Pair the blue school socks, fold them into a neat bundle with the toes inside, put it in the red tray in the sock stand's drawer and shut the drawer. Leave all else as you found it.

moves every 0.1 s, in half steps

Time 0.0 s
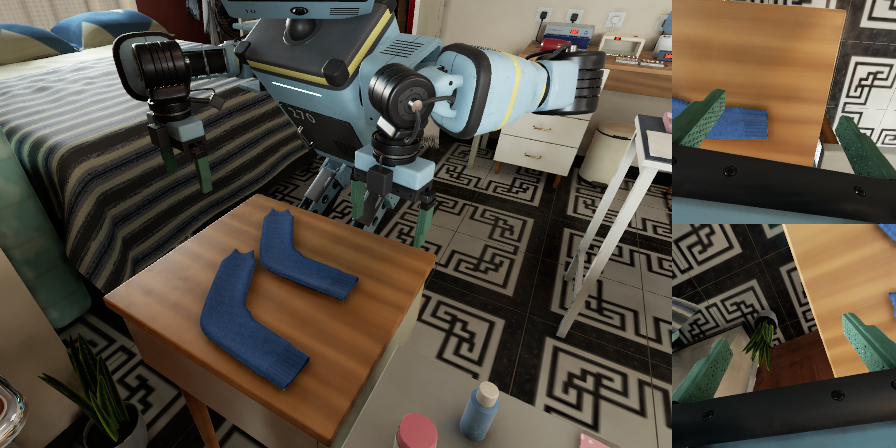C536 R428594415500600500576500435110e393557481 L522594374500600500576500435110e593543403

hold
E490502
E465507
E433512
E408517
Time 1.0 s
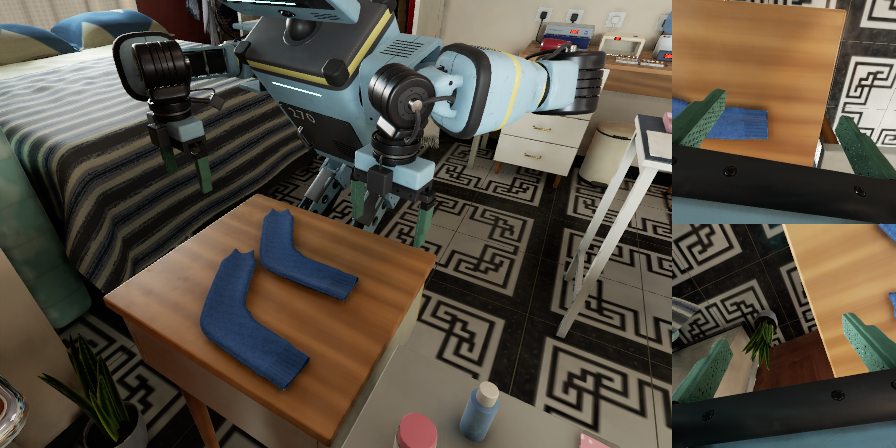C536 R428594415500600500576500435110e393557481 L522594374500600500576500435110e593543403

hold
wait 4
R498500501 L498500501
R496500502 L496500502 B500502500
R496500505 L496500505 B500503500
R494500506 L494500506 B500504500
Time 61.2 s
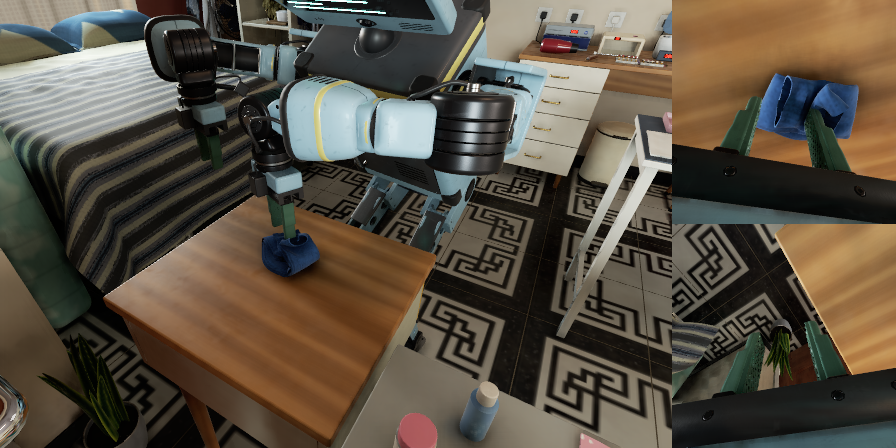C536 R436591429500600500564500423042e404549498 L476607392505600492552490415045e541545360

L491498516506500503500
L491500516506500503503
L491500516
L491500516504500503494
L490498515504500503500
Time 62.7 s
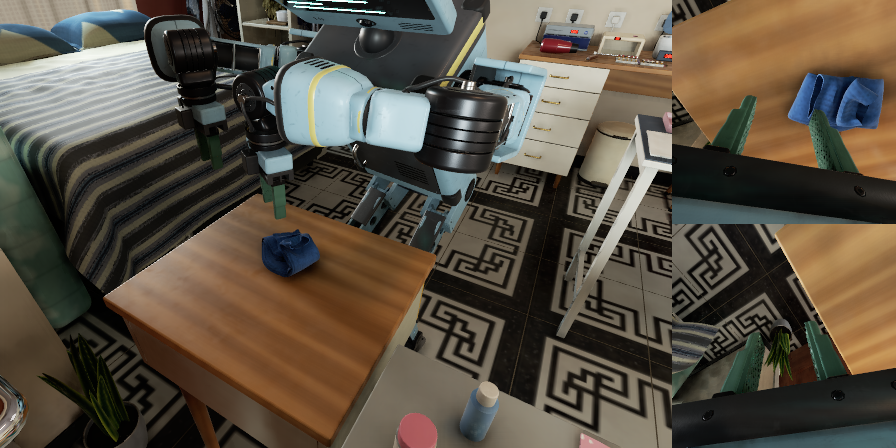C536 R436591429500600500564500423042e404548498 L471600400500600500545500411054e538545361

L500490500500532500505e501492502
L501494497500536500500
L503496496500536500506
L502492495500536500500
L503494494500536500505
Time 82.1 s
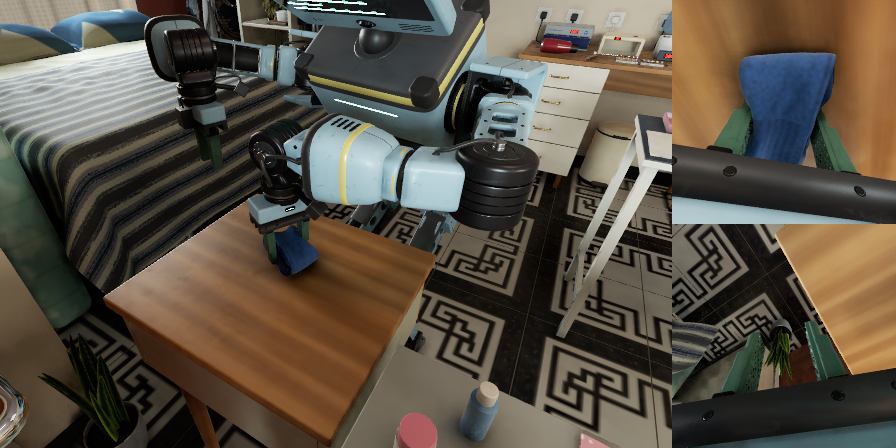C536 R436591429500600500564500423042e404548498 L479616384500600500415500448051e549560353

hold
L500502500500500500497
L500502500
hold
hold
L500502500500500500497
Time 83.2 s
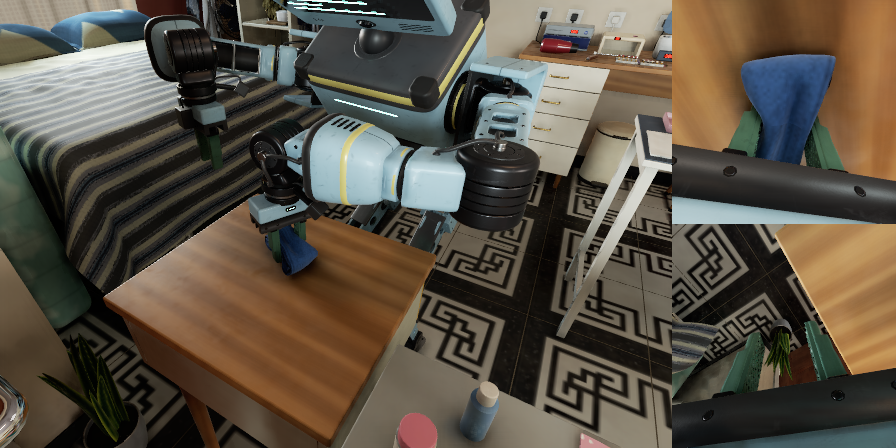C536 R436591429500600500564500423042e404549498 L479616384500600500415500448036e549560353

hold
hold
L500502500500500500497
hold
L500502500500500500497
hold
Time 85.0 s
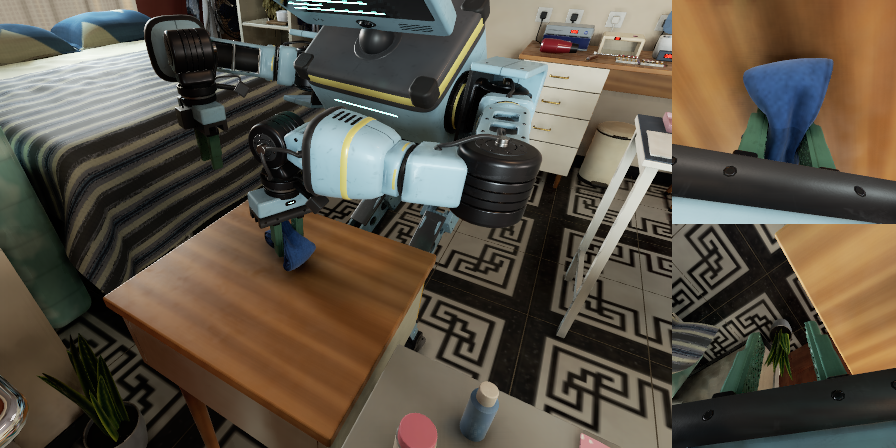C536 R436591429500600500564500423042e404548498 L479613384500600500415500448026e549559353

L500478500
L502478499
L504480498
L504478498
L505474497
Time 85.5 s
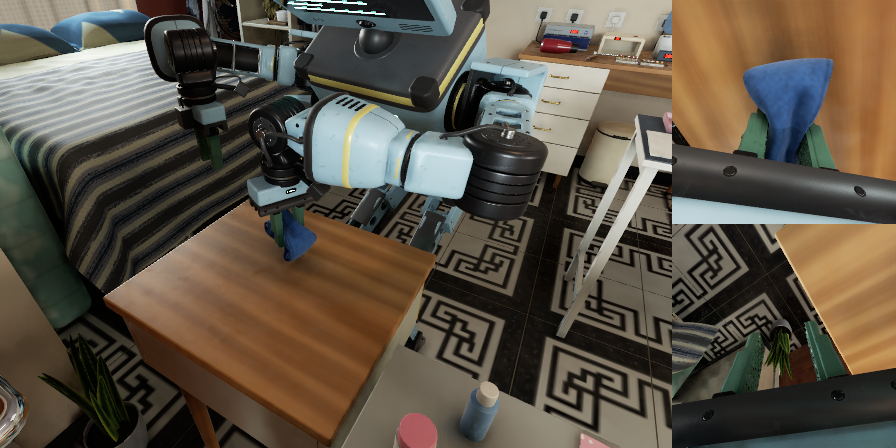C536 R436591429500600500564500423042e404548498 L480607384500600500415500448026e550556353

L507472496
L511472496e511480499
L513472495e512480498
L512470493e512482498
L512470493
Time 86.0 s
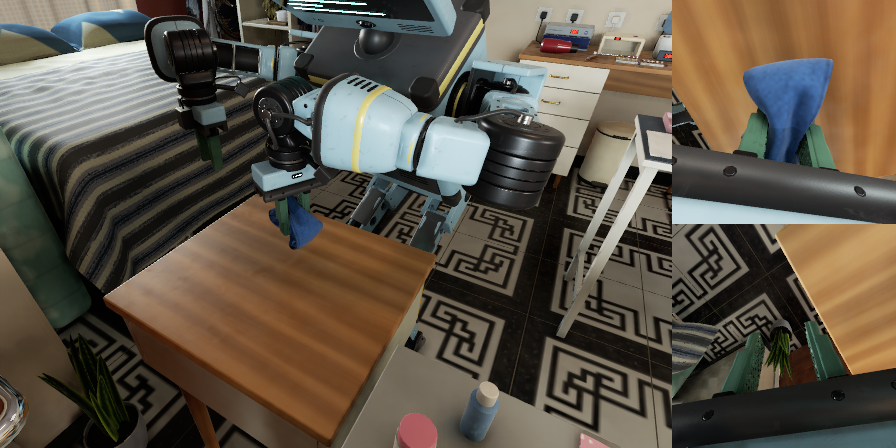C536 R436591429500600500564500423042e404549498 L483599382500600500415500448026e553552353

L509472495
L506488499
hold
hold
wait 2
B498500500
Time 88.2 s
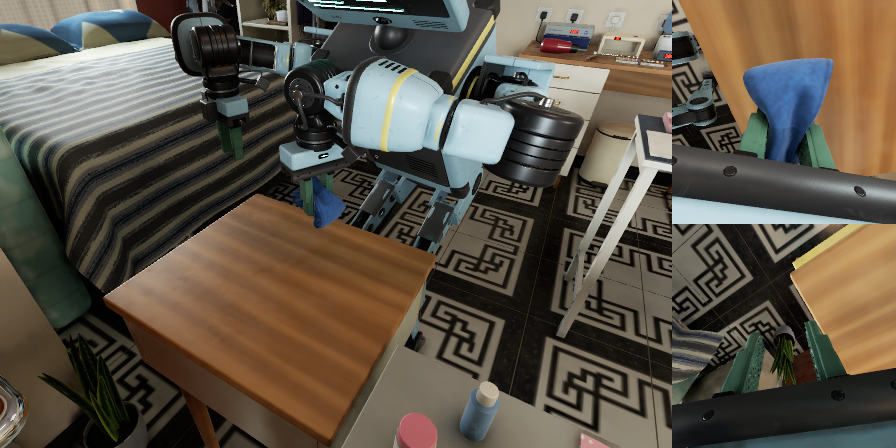C536 R445591439500600500564500423042e413548508 L493596393500600500415500448026e563550363

B495500500
B496500500
hold
B499500500
hold
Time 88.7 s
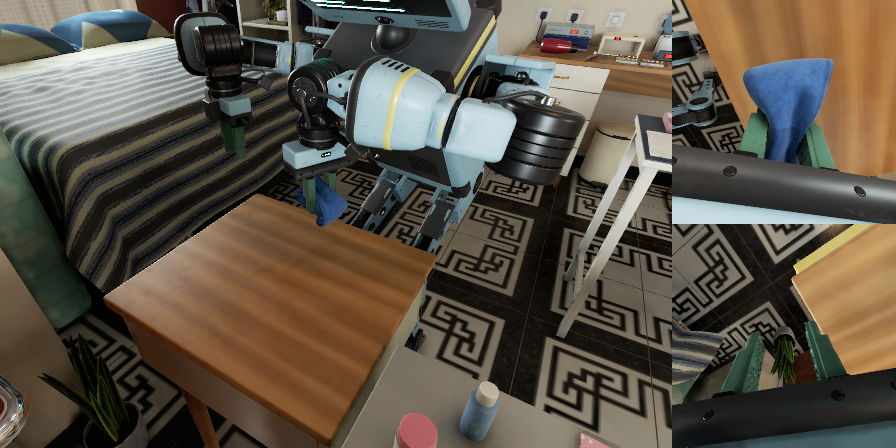C536 R446591440500600500564500423042e414548510 L493596394500600500415500448026e564550364

B498500500
B496500500
B494500500
B493500500
B493500500
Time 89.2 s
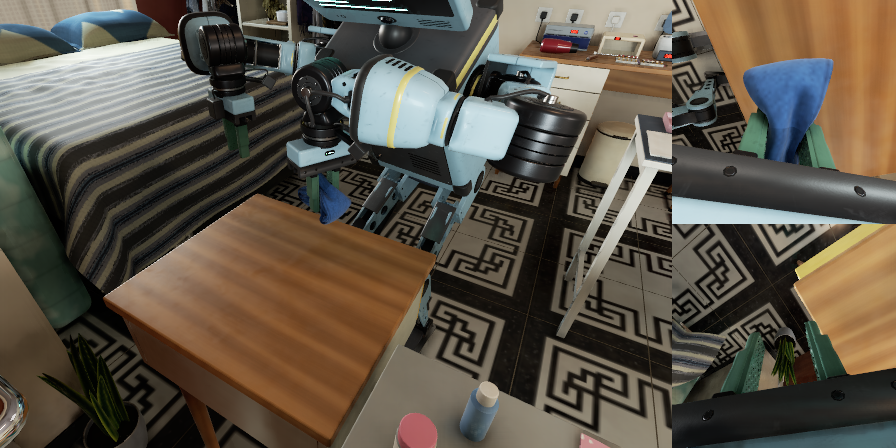C536 R448591443500600500564500423042e415548511 L495596396500600500415500448026e566550366

B492500500
B491500500
B490500500
B490500500
B490500500
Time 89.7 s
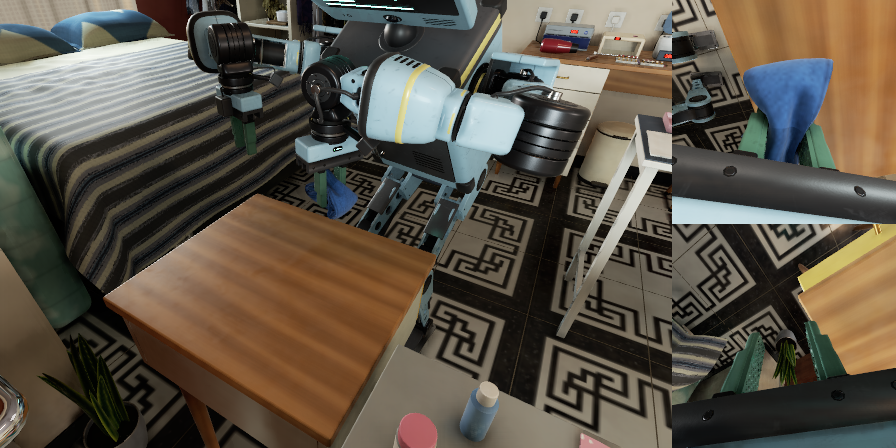C536 R451591446500600500564500423042e419548515 L499596400500600500415500448026e569550369

B490500500
B490500500
B490500500
B491500500
B493500500
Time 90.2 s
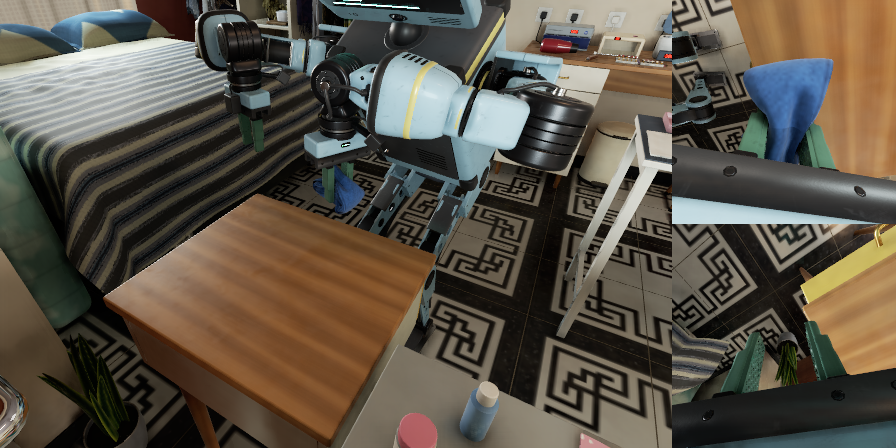C536 R454591450500600500564500423042e422548519 L502596404500600500415500448026e572550374

B494500500
B495500500
B496500500
hold
hold
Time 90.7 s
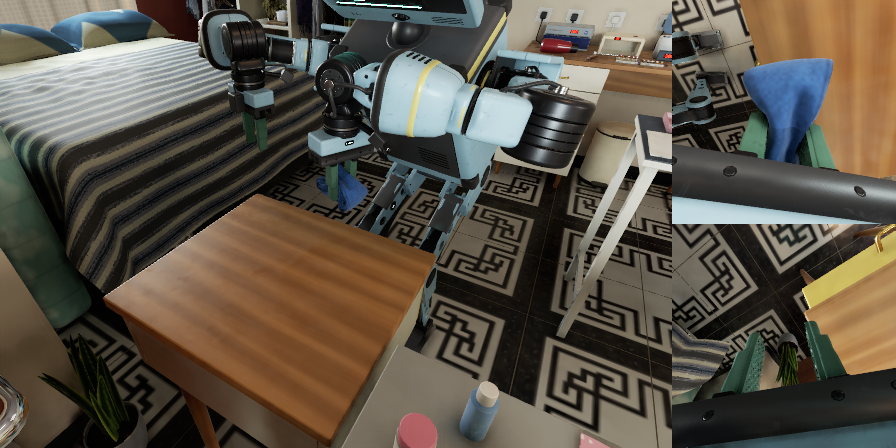C536 R456591452500600500564500423042e424548521 L503596405500600500415500448026e574550375

B499500500
B497500500
B496500500
B495500500
B493500500
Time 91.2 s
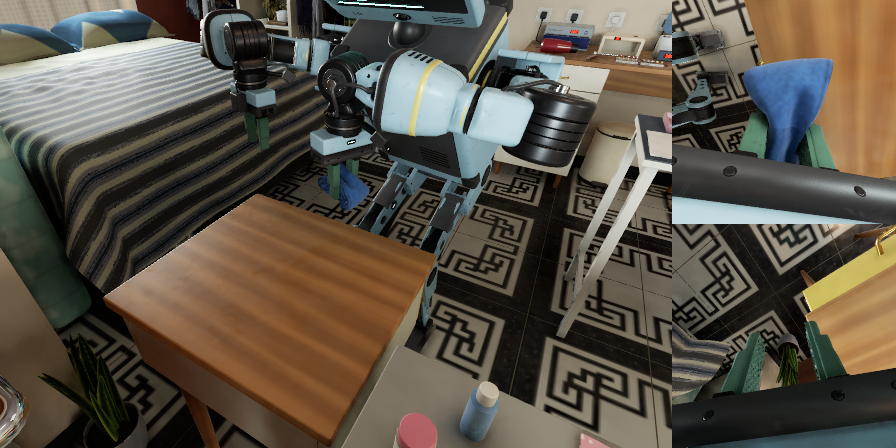C536 R457591453500600500564500423042e425548522 L504596406500600500415500448026e575550376

B492500500
B491500500
B491500500
B490500500
B490500500
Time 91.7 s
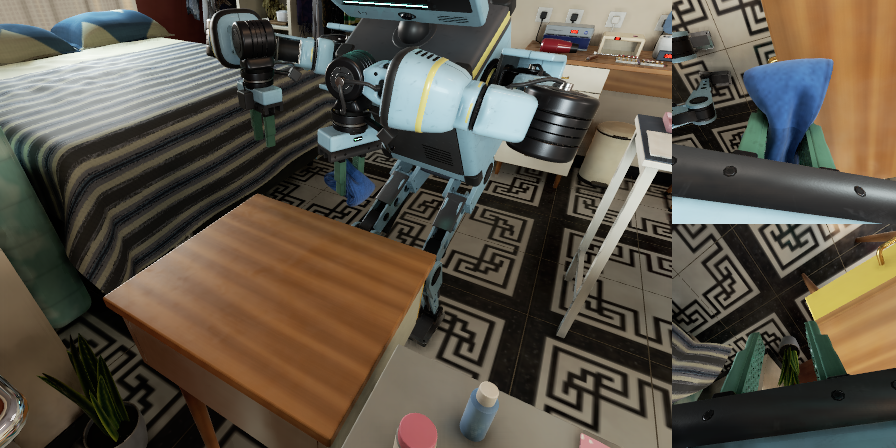C536 R460591457500600500564500423042e428548526 L508596410500600500415500448026e578550380

B490500500
B490500500
B490500500
B491500500
B492500500
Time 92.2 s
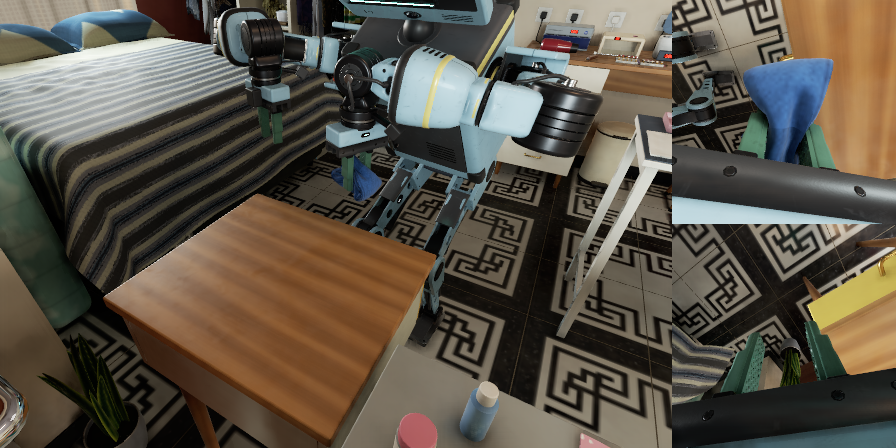C536 R463591461500600500564500423042e431548530 L511596414500600500415500448026e581550384

B493500500
B494500500
B495500500
hold
hold
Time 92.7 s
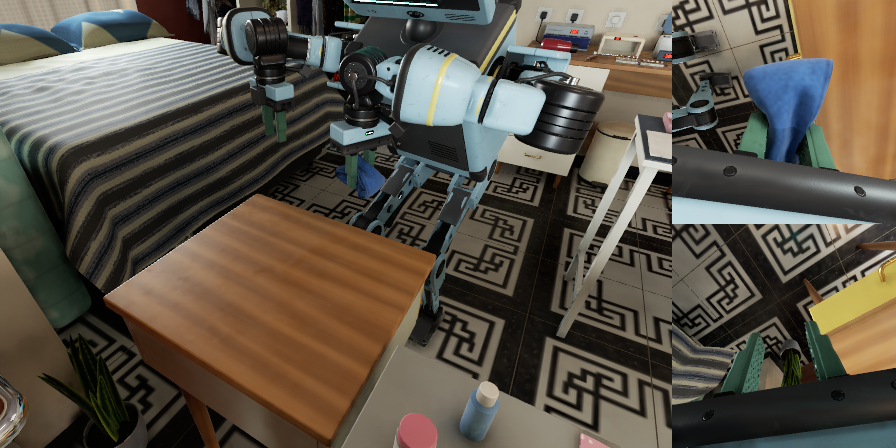C536 R465591463500600500564500423042e433548532 L513596416500600500415500448026e583550386

B499500500
B498500500
B497500500
B495500500
B494500500
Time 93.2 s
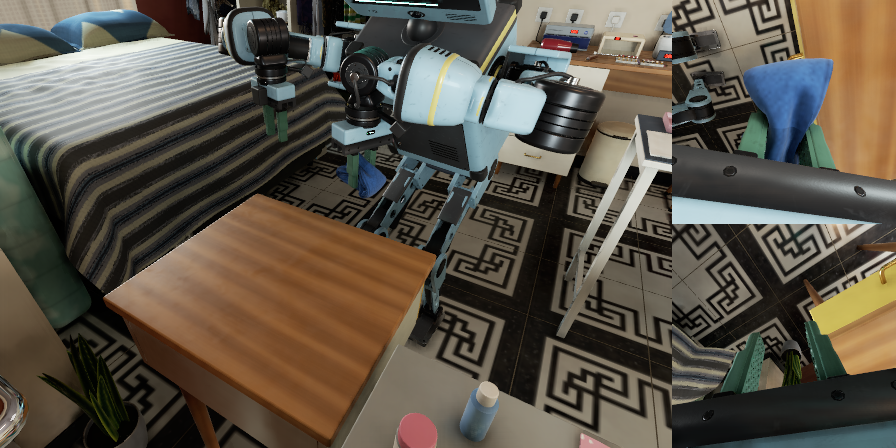C536 R466591464500600500564500423042e434548533 L514596417500600500415500448026e584550387

B493500500
B492500500
B490500500
B490500500
B490500500
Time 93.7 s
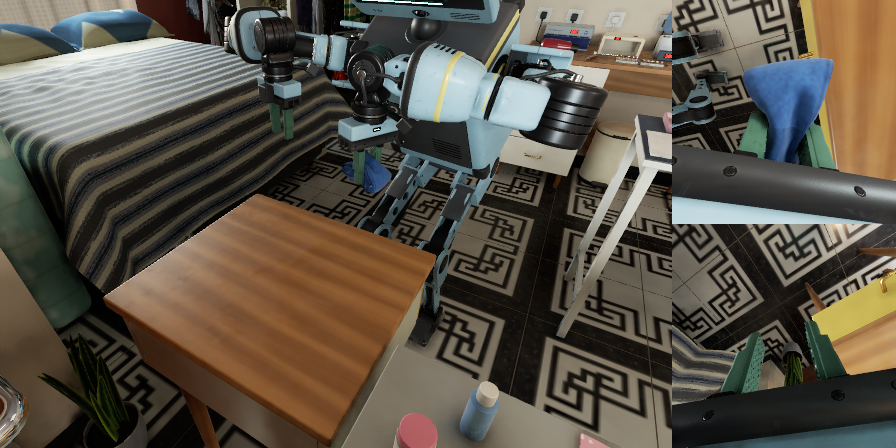C536 R469591468500600500564500423042e437548537 L517596421500600500415500448026e587550391

B490500500
B490500500
B490500500
B491500500
B491500500
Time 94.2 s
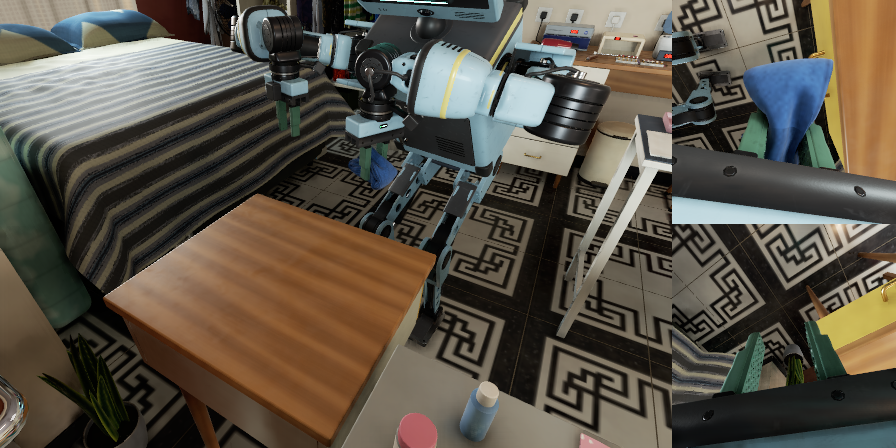C536 R473591472500600500564500423042e440548541 L520596425500600500415500448026e591550395

B492500500
B493500500
B495500500
B497500500
B498500500
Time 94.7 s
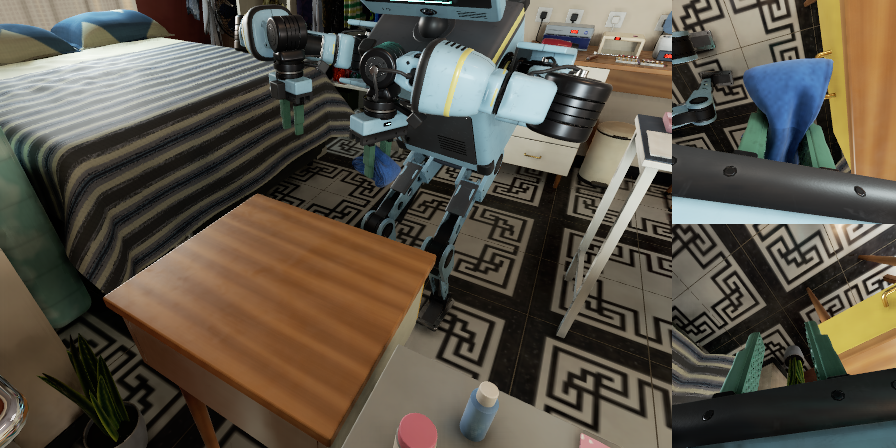C536 R475591474500600500564500423042e443548543 L522596427500600500415500448026e593550398

hold
B498500500
B496500500
B493500500
B491500500
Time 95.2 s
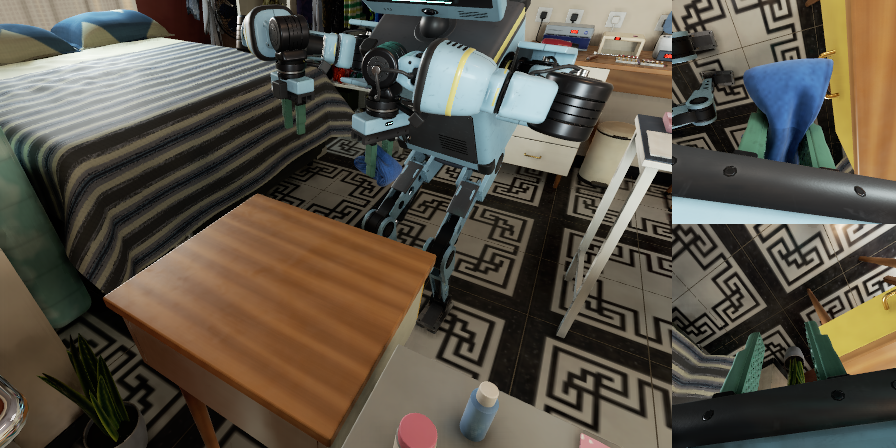C536 R476591476500600500564500423042e444548545 L524596429500600500415500448026e594550399

B491500500
B493500500
B495500500
hold
hold
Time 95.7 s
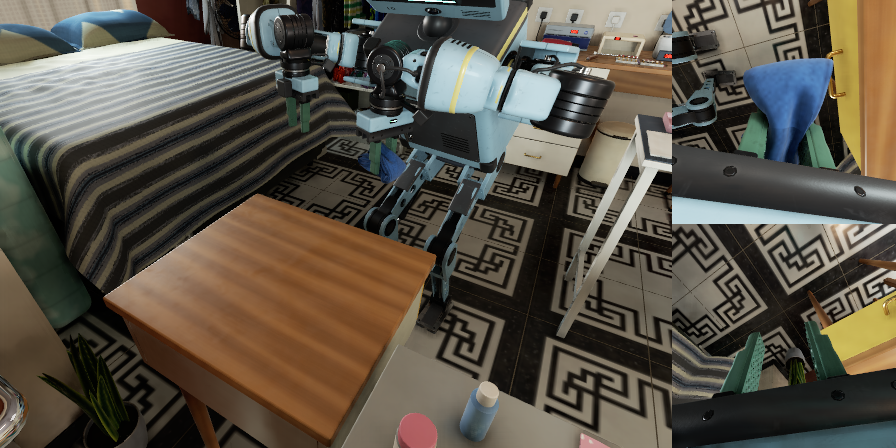C536 R478591478500600500564500423042e446548547 L526596431500600500415500448026e596550402

hold
R515514481495512498503 L530500479500496500500
R527526462491522496496 L563498461500494500500
R534530454488526495500 L575498454500494500500
R532530455488528495500 L574498455500492500500
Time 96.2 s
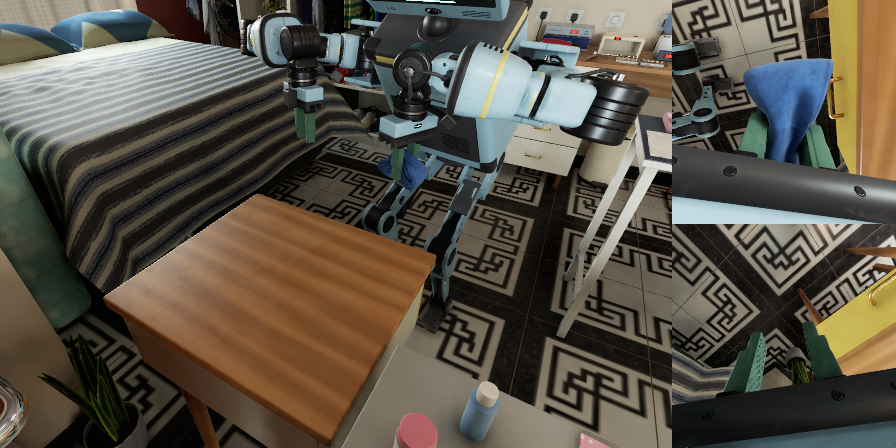C536 R484596470502600493551492414038e446551543 L538596423500600500417500444026e608551398

R530532459488526495500 L568498458500492500500e581500490
R527532458486526496496 L567498459500492500500
R530530459485526494500 L561498462500492500500
R530530459487526493500e505512477 L560498463501492497500
R528530460488526495500 L554498466501494497500
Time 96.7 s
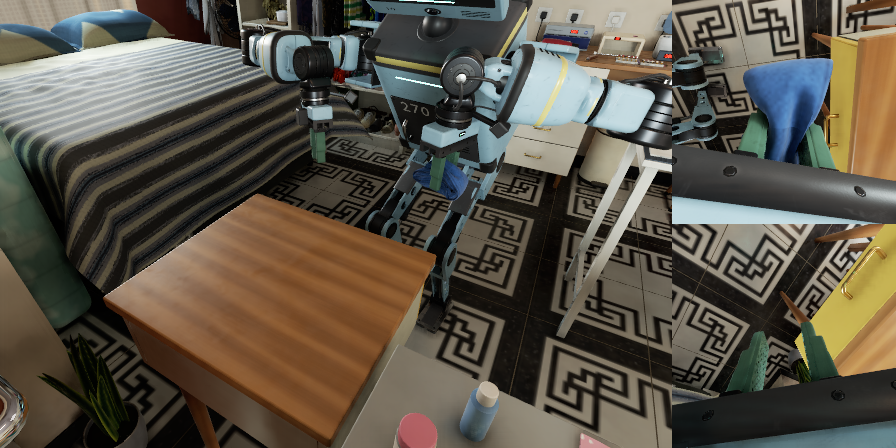C536 R491604460504598482530481406034e448555535 L554596414500600500421500438026e628553397

R525530459486528496496 L549496469500494500500
R525530462486528496500 L544498472500492500500
R523528462488526495500 L537498475500492500500
R523530462487526498500 L531498481500492500500
R523530462487524500500 L524500485500492500500
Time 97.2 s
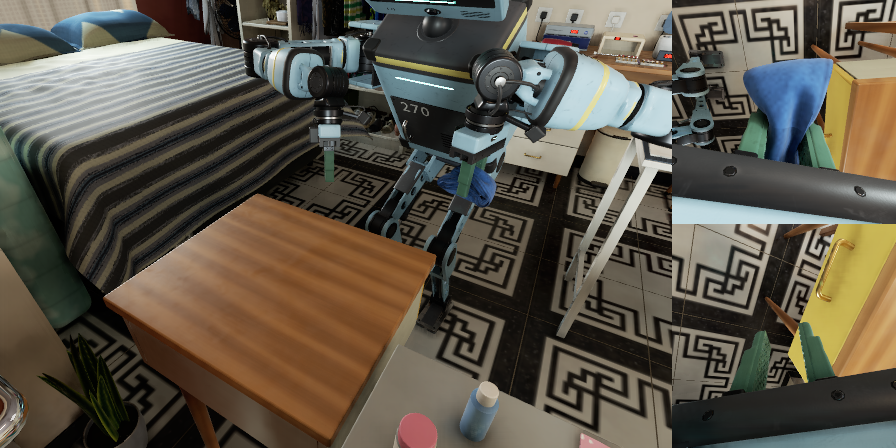C536 R497612449501595470505470405030e450560528 L565595407499600500426500433026e640555398

R523530462488524502500 L518500490499492498500e518494504
R520528462488526502503 L511500494499494498500
R520530462486526503500 L504500495500496500500
R520530462486524503497
R518528463488524502500
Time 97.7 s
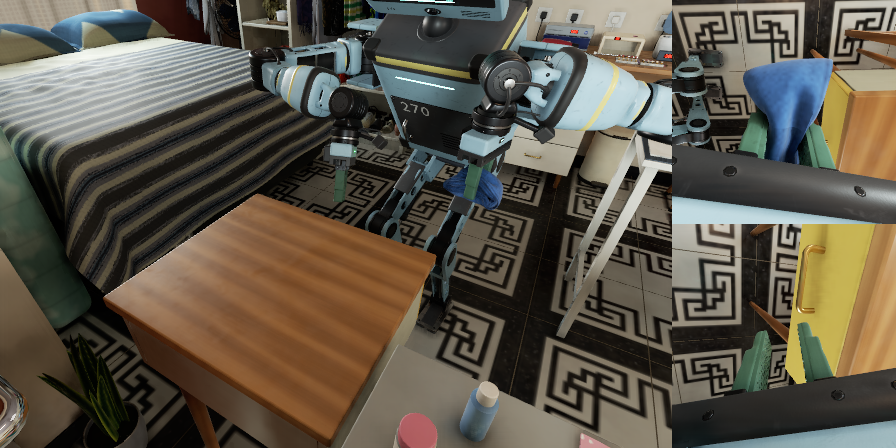C536 R503620439491591459484458411028e456565517 L567595405500600500429500430026e643554399

R518528465488526502500
R514528467489526504500
R512528468489524504500
R509528470488524502500e527518470
R508530473488524502503
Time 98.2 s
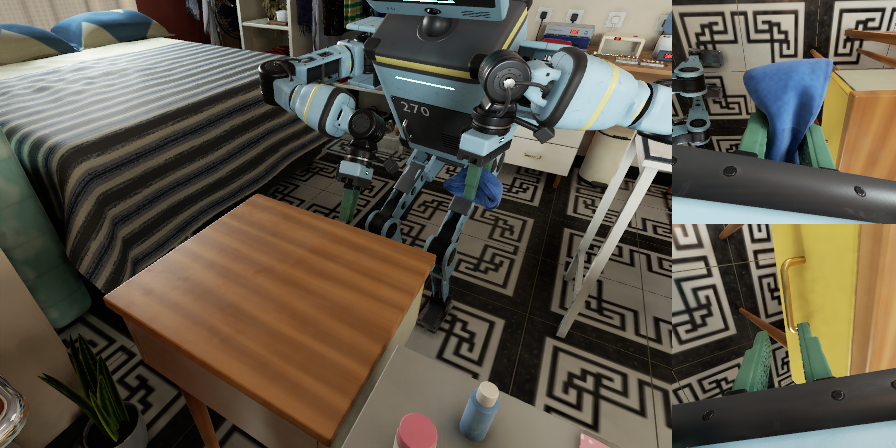C536 R507629429477585453463448423027e463571508 L567595405500600500429500430026e643554399

R505528472490516503500
R502530474495508503497
R499530473495506503500
R498528476495506503500
R499518485
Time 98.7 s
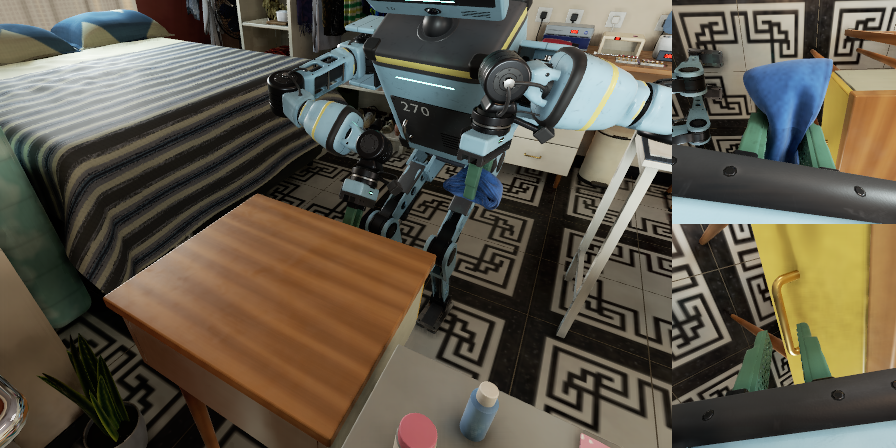C536 R507636423471582451458443429026e469577503 L567595405500600500429500430026e643554399

hold
hold
hold
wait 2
R496506497500500500503
R493514492
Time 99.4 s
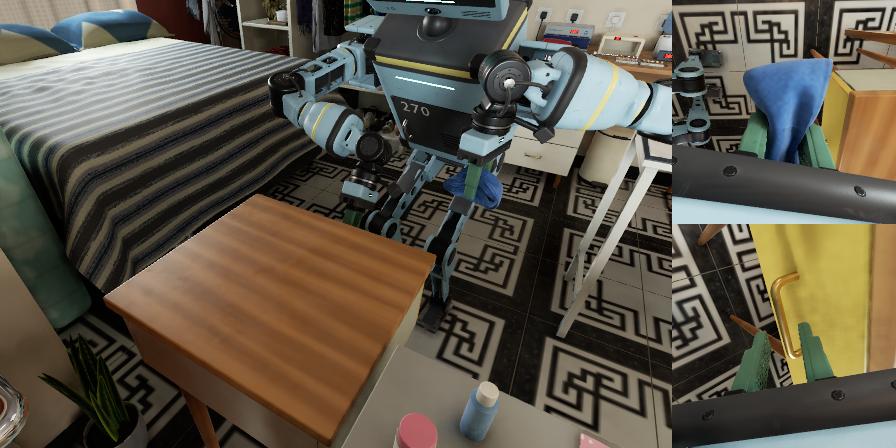C536 R507638421471582451458443430029e469577502 L567595405500600500429500430026e643554399

R495516491500500500495
R497516490
R495516491
R493514492
R493514492
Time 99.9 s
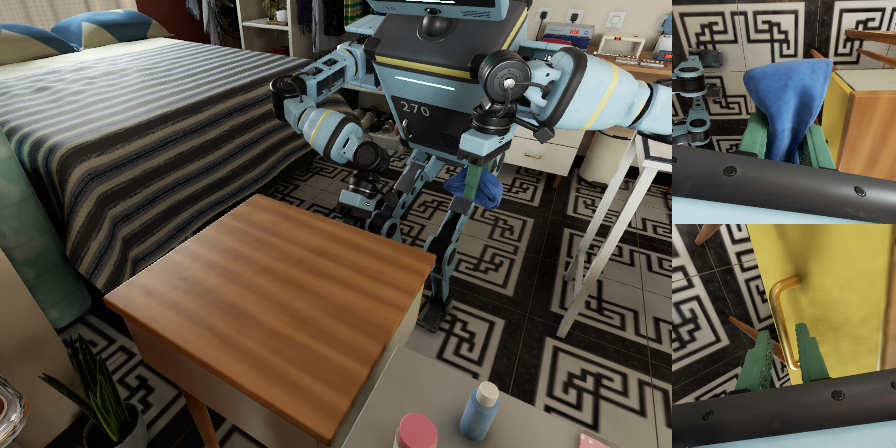C536 R506642419471582451458443430024e471580502 L567595405500600500429500430026e643554399

R495516491
R495516491500500500503
R495512491
R497508495500500500497
R499502498
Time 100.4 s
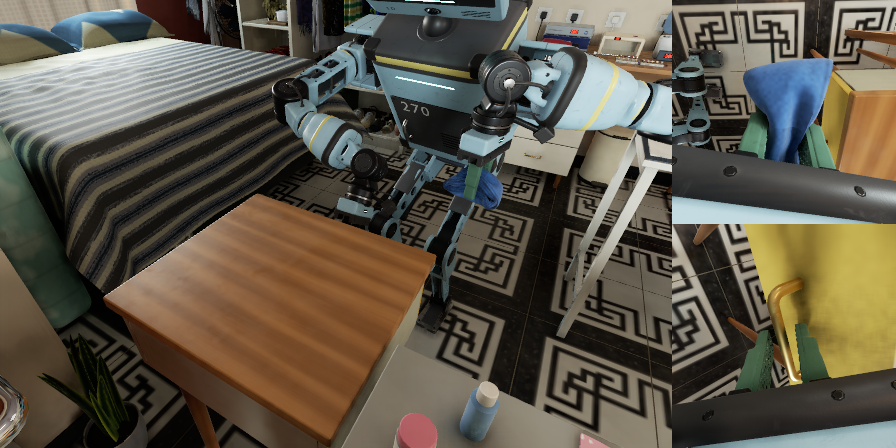C536 R504645417471582451458443430023e472582501 L567595405500600500429500430026e643554399

hold
R500498500500500500478
hold
R500500500
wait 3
R502500504
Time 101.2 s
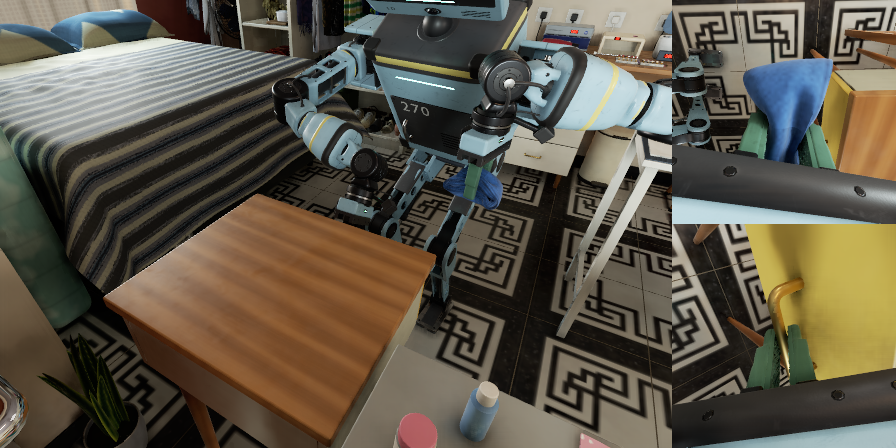C536 R504645417471582451458443429010e472582501 L567595405500600500429500430026e643554399

R505500509
R508500514
R510500515
R512500518
R515500524
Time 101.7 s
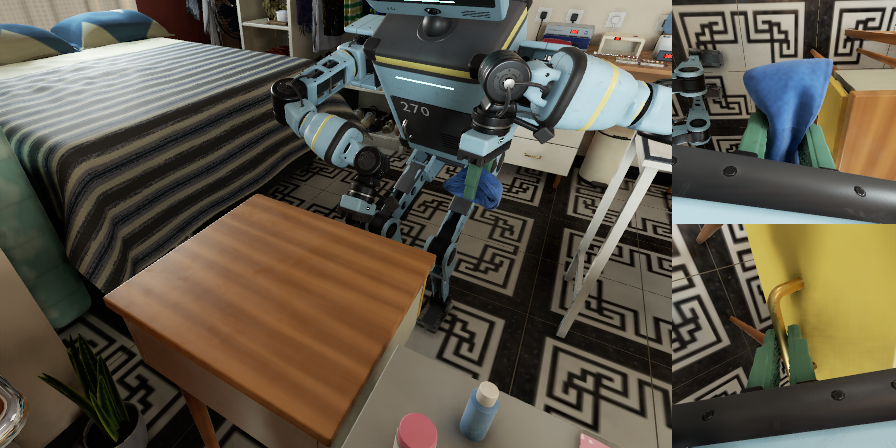C536 R506645421470582451459442429010e471582502 L567595405500600500429500430026e643554399

R518500529
R520500532
R523500538
R525500541
R526500543
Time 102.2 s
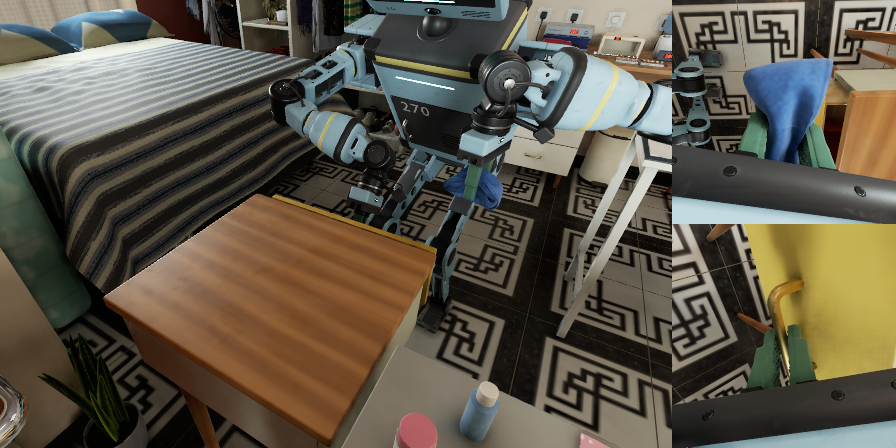C536 R512645430470582451459442430010e469583504 L567595405500600500429500430026e643554399

R527500545e496500505
R528500546
R527500545
R526500543
R525500541
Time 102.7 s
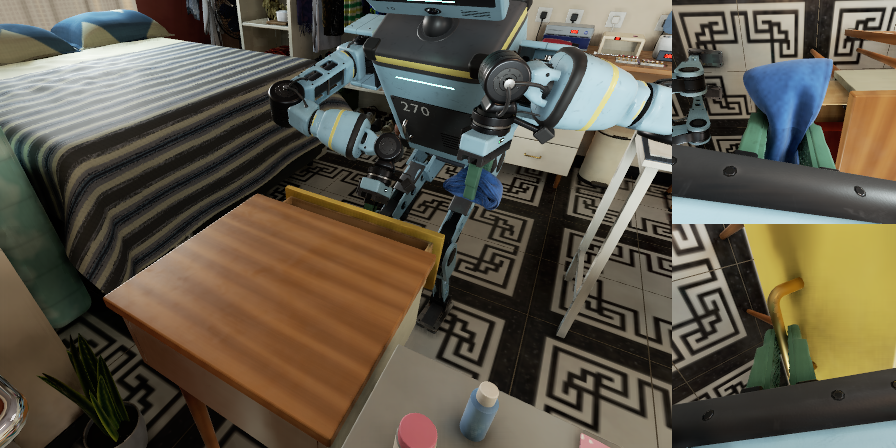C536 R519645442470582451459442430010e469584505 L567595405500600500429500430026e643554399

R524500539
R522500536
R520500532
R517500527
R514500522
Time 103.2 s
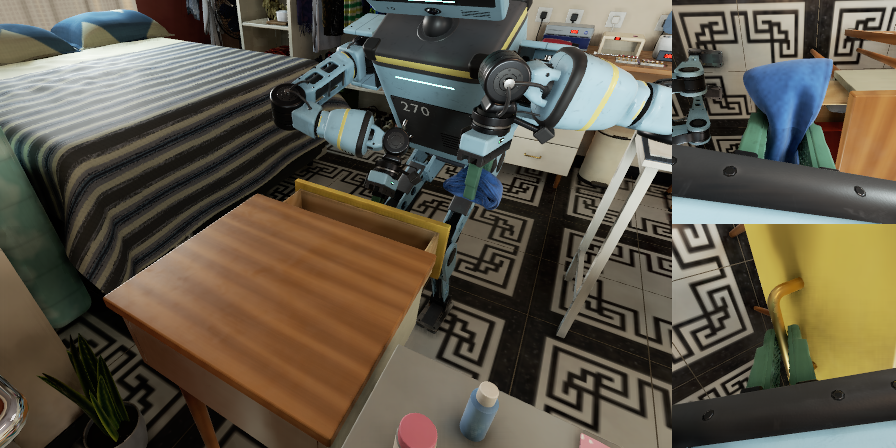C536 R524645450470582451459442430010e470586505 L567595405500600500429500430026e643554399

R511500519
R510500518
R508500514
R505500509
hold
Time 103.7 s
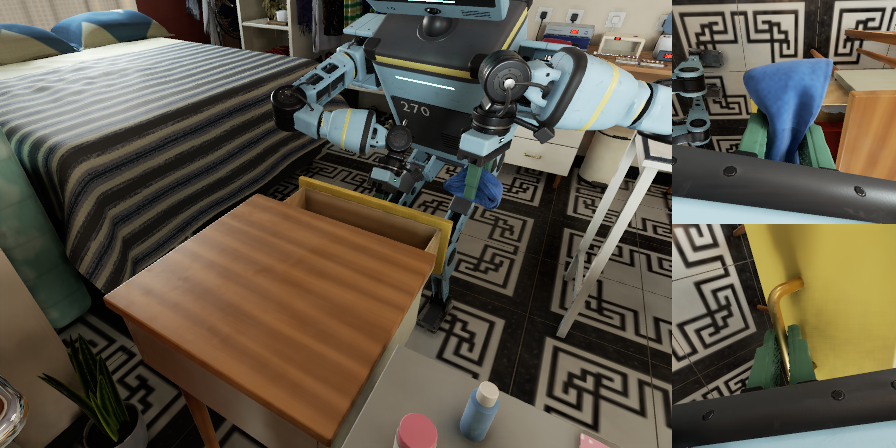C536 R526645453470582451459442429010e470587505 L567595405500600500429500430026e643554399

hold
hold
R506500511
R511500519
R512500523
R512500523e503500496
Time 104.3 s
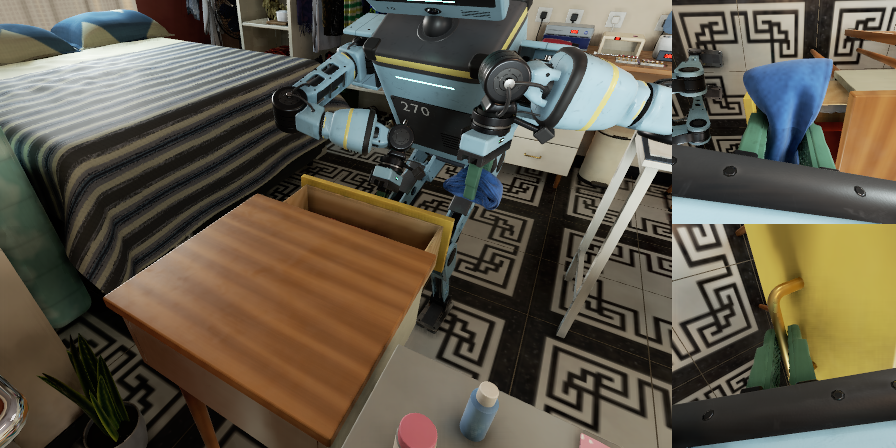C536 R528645456470582451459443429010e471588505 L567595405500600500429500430026e643554399

R512500523e505494493
R512500523e504490491
R512500523e506488490
R512500523e506488490
R512500523e508490489
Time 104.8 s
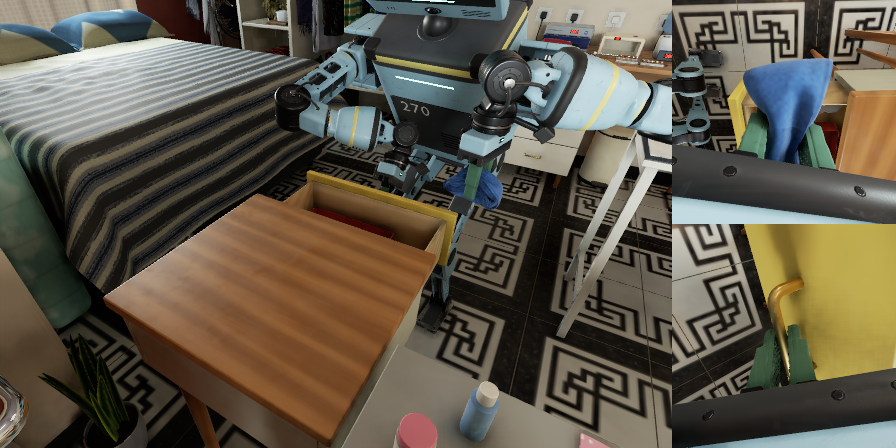C536 R531645462470582451459442430010e473586502 L567595405500600500429500430026e643554399

R512500523e509490488
R512500523e509490488
R512500523e509490488
R509500516e507494492
hold
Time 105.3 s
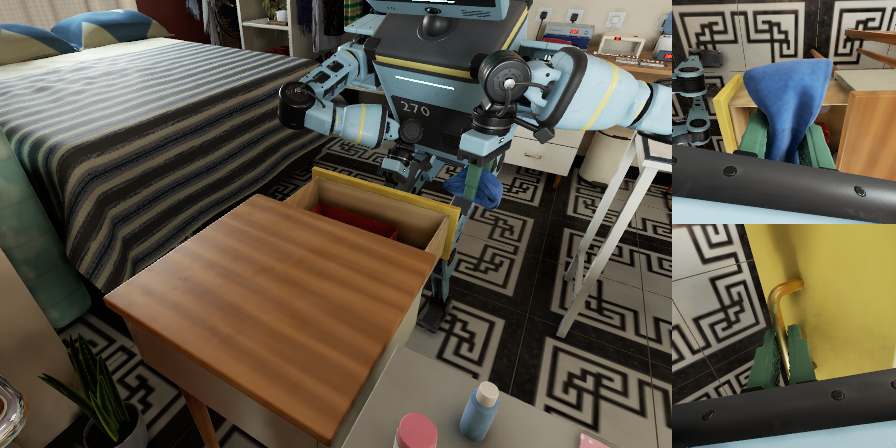C536 R534645467470582451458442430010e475583499 L567595405500600500429500430026e643554399

hold
hold
L475500516500498500500
L451500531500494500500
L441502534500494500500
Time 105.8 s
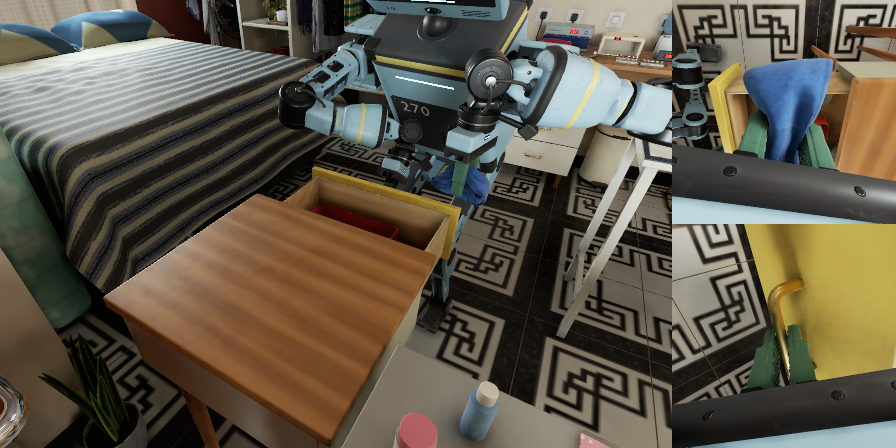C536 R534645467470582451458443429010e475583499 L562595408500600500430500428026e638553398

L441502534500494500500
L443504533500492500500
L443504533500492500500e437490498
L442506532500494500500e439490501
L444504531500494500500e440494503
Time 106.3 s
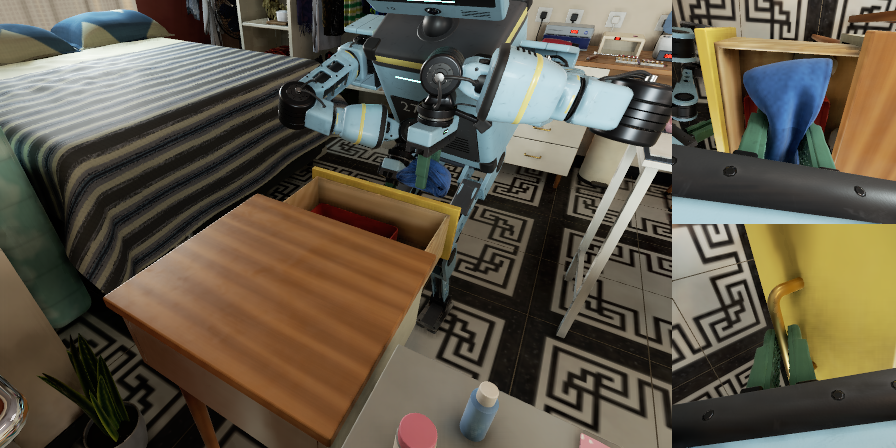C536 R534645467470582451459443429010e475583499 L545596418500600500435500424026e620552397

L444506531500494500500e441496505
L447510531500494500500
L444508531501494502500
L440510533499494503500
L439514534498494501500
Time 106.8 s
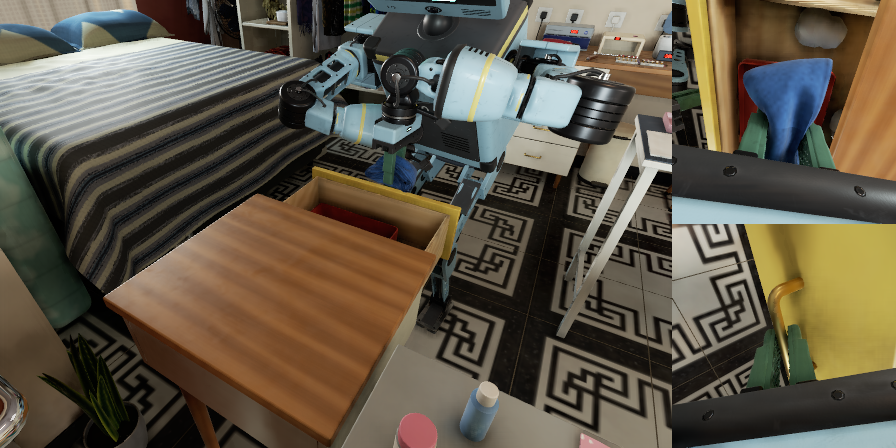C536 R535645467470582451459443429010e476583499 L531598425500600500439500420026e603552399

L439518534500494500500e437500518
L440522533500494500500
L440526533500494500500
L447528531501494502500
L454530528501494502500
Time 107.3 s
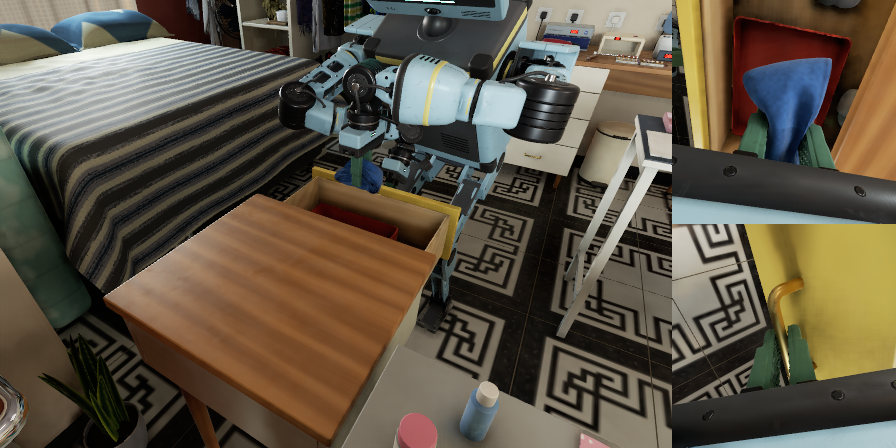C536 R535645467470582451459443429010e476583499 L514606435500600500445500417026e586554405

L461532521498494501500
L468536517498494501500
L478544514
L484550509500498500500e486520508
L489560508e488524507
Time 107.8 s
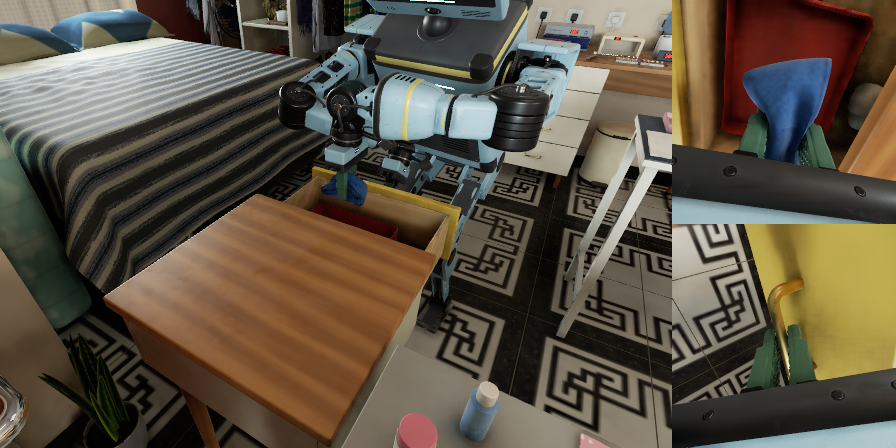C536 R535645467470582451459443429010e475583499 L507616439500600500448500415026e578559409

L489566506500498500500e491532505
L493566504e493536504
L495560503e495532503
L499552503e497528504
L500546500e499524503
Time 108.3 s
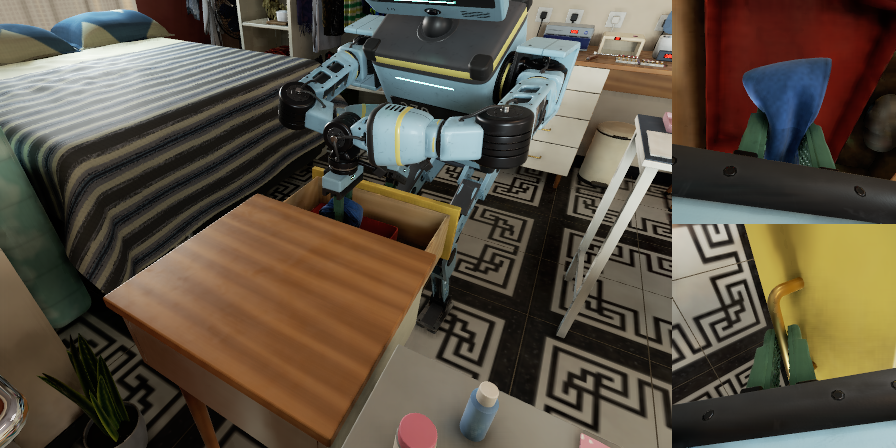C536 R535645467470582451459443429010e475584499 L506634440500600500448500414026e576568410

L500544500
L500544500
L500540500
L500538500
L500536500
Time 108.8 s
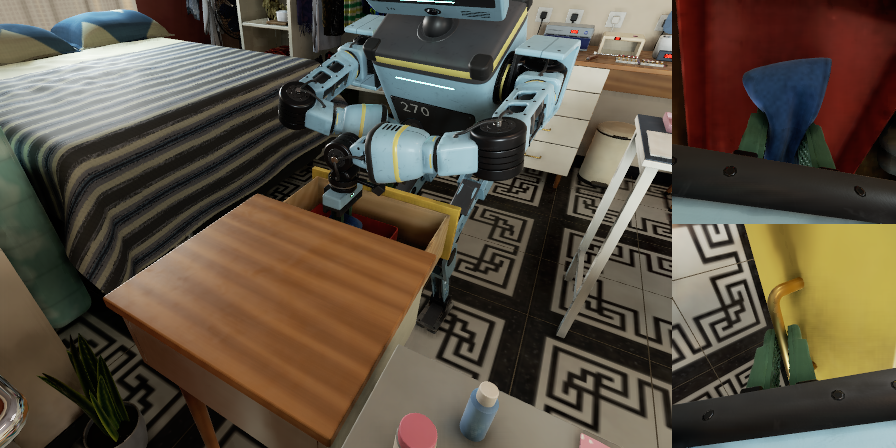C536 R535645467470582451459443429010e475584499 L506645440500600500448500414026e576574411

L498530501
L498526501
L500522500
L500514500
hold
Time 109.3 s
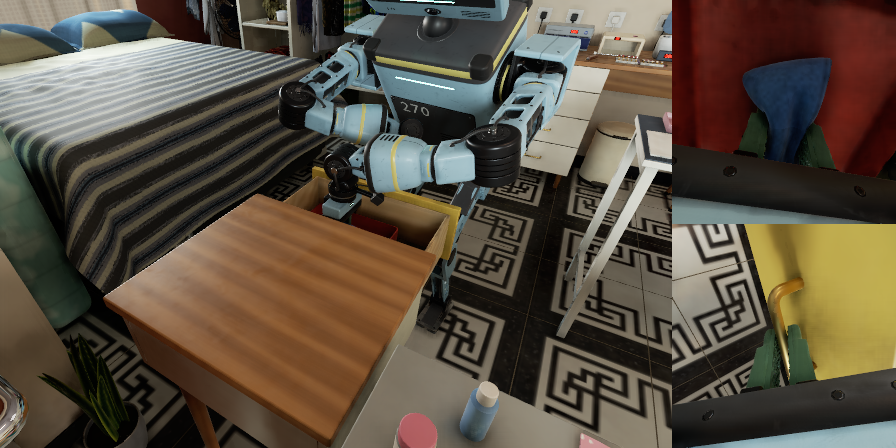C536 R535645467470582451459443429010e475584499 L506651440500600500448500414026e575578412

L500500500
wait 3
L500504500
L500508500
L500508500
L500508500
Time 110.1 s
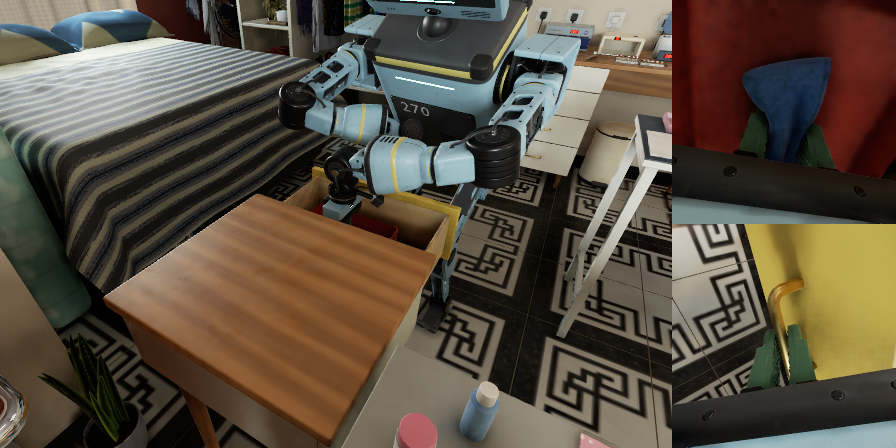C536 R535645467470582451459443429010e475584499 L506652440500600500448500414026e575579412

L500508500
L500508500
L500508500
L500510500e498498501
L500510500
